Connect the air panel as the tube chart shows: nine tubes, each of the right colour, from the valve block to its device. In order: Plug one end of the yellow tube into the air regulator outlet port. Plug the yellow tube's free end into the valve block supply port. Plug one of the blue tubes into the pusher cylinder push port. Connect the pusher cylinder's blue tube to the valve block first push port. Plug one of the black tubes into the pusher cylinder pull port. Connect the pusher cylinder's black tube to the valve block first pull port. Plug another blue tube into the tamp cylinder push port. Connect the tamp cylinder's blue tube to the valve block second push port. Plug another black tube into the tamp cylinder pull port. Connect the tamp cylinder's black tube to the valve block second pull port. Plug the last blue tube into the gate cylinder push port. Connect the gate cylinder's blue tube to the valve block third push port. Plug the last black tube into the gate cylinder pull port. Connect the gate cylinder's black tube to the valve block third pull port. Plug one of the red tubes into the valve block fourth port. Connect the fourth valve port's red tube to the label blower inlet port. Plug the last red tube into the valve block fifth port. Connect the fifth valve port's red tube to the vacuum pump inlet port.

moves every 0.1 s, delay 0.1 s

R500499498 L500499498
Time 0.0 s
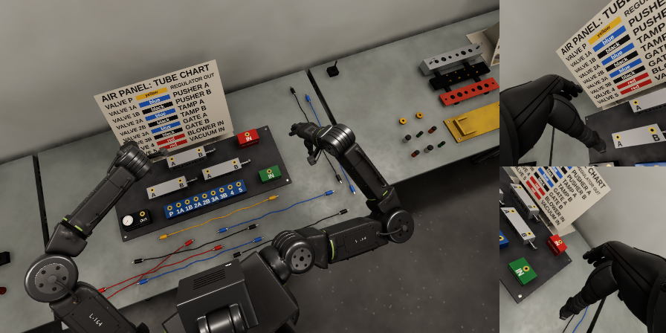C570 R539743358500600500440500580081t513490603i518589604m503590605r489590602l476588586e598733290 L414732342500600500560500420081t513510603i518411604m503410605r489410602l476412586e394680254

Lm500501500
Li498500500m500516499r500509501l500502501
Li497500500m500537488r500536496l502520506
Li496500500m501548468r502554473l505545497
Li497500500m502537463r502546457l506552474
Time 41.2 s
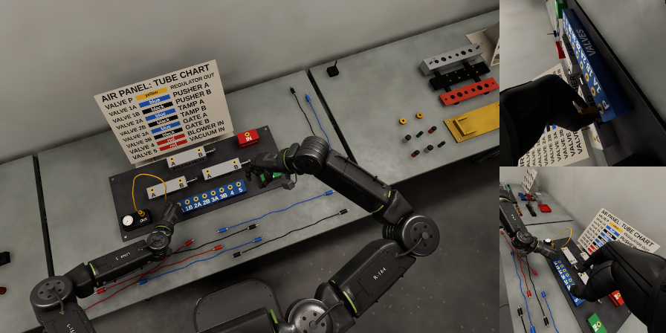C570 R501714317475590465418500557014t512521604i513558605m506537562r492534556l482533550e590692277 L423791317450565557423497436003t515472604i513450606m506463555r492465549l482466544e374721241

Lt502489497i502511496m500499498
Lt502488497i502512496r500500499
L499501499t502488496i502513495
L499503498
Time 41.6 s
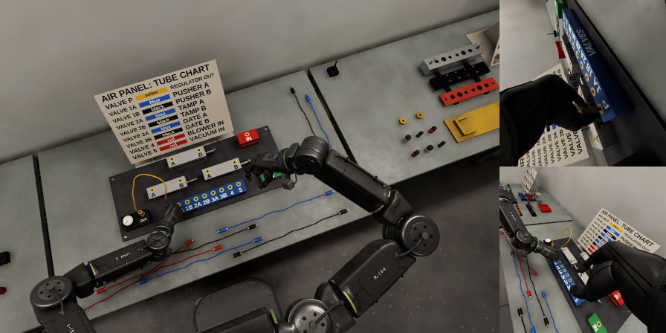C570 R501714317475590465418500557014t512521604i513558605m506537562r492534556l482533550e590692277 L423791317450565557423497436003t516472604i513450605m506462553r492464548l482465543e374721241

L499504498r500499499
L499504498
L499504499
hold
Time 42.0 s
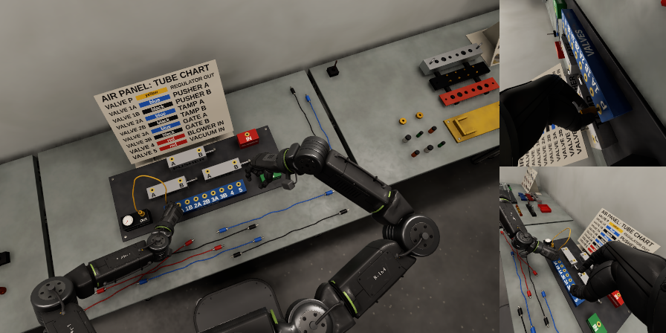C570 R501714317475590465418500557014t512521604i513558605m506537562r492534556l482533550e590692277 L423792317450565558423497436003t516472604i513450605m506462553r492463547l482465543e374722240

Lt501494498i501506498
Lt501500500i500500501
Lt500501500i500499500
Lt500502500i500499500
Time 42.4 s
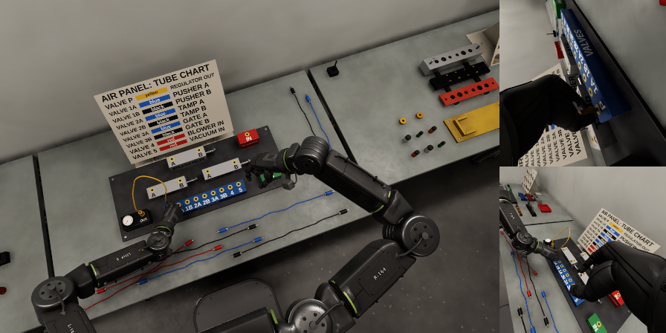C570 R501714317475590465418500557014t512521604i513558605m506537562r492534556l482533550e590692277 L423792317450565557423497436005t516473604i513449606m506462553r492463547l482465543e374722240

Lt500502500i500498499
Lt500503500i500497500
hold
Lt499501500m500501502r500501502l500501502
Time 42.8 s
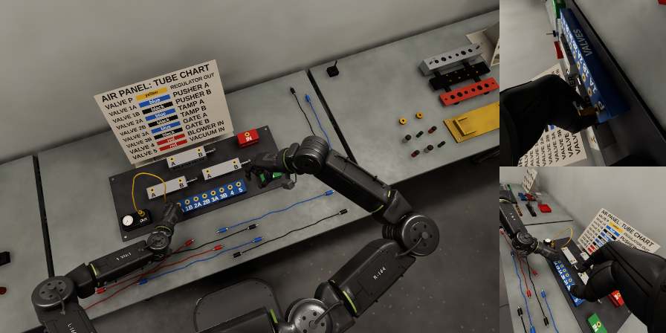C570 R501714317475590465418500557014t512521604i513558605m506537562r492534556l482533550e590692277 L423792317450565557423497436008t516475604i513447605m506462553r492463547l482465543e374722240

L499493499t498501500i500499500m500502504r500501503l500502503
L499483500m500501506r500502505l500502505
L499478501t498501500m500500505r500501503
Lm500500504
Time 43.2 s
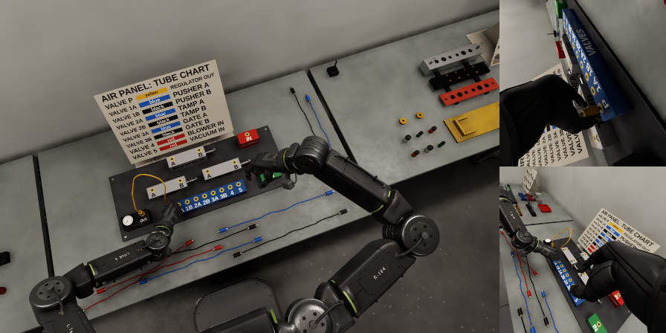C570 R501714317475590465418500557014t512521604i513558605m506537562r492534556l482533550e590692277 L423790317450565558423497436009t514476604i513445606m506464558r492465551l482467547e374721240

Li500499500m499500504r500500502
Lm499500502l501500501
Lm500500502
Lr500500502l501500501
Lt499499501i499502500r500501502l500500501
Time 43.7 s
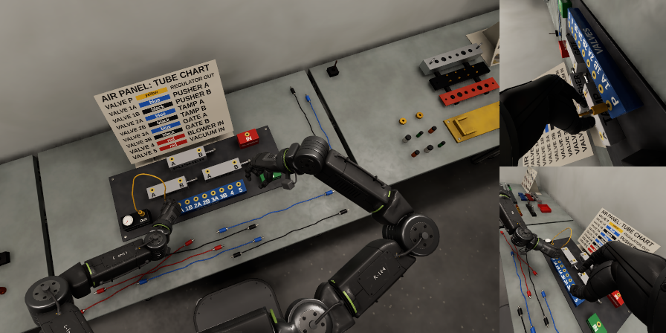C570 R501714317475590465418500557014t512521604i513558605m506537562r492534556l482533550e590692277 L423787318450565557423497436010t513477604i513444606m506464562r492465554l482467549e373719240

L498499499t500494499i501507498
L497499500t500499500i500503500
Lt500495500i501505500
Li500502501
Li500505500
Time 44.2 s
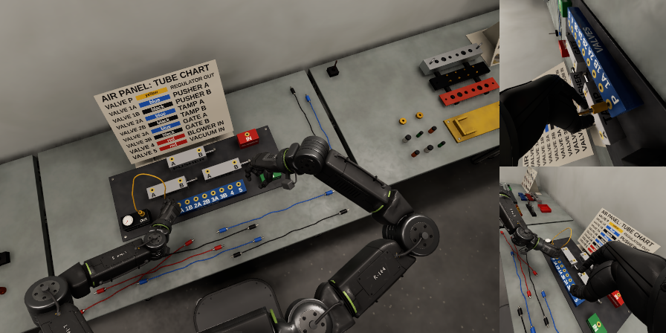C570 R501714317475590465418500557014t512521604i513558605m506537562r492534556l482533550e590692277 L422787318450565557423497436005t513474604i513448605m506464562r492466555l482467550e373719240

Lt500495500i500505500
Lt499495500i500505500
Lt500495500i501505500
Lt500495500i501506499
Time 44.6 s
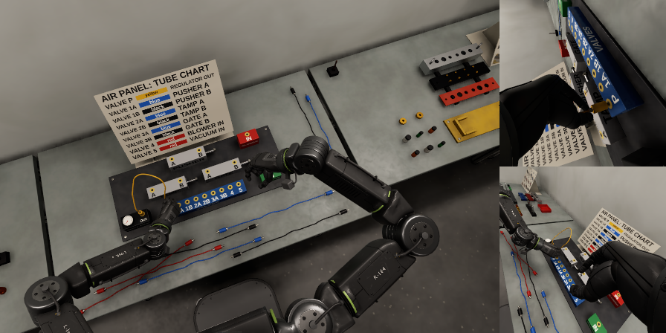C570 R501714317475590465418500557014t512521604i513558605m506537562r492534556l482533550e590692277 L422787318450565557423497436000t513468605i513454606m506464562r492466555l482467550e373719240

Lt500494500i501507499
Lt500493499i501507498
Lt500493499i501504499
Lt501486495i502514495m500500499r500500499l500500499
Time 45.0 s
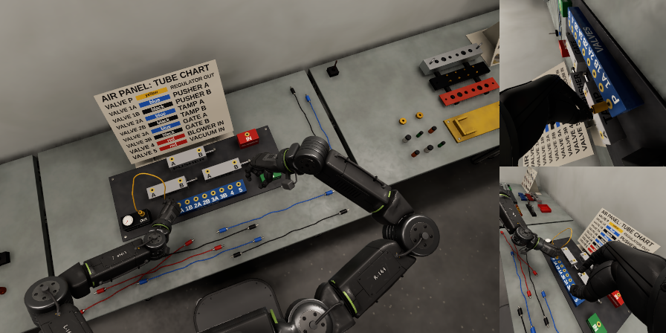C570 R501714317475590465418500557014t512521604i513558605m506537562r492534556l482533550e590692277 L422787318450565557423497436000t513467606i514455606m506464562r492466555l482467550e373719240

Lt502477490i504523489m500500497r500500498l501500498
Lt503472486i506529485
Lm500500497r500500497l501500498
L500502499m500500497l500500498
